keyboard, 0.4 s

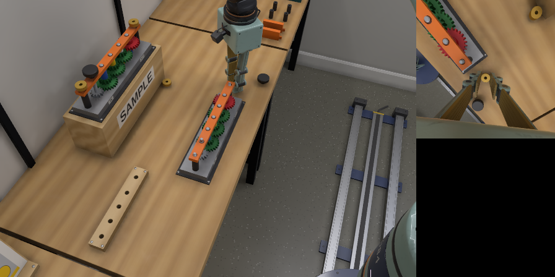R 86 851 907, 0 100 0, -42 0 91, 27. Camera 878, 0 78 62, 100 0 0

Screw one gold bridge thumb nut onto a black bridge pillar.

> r4 x27
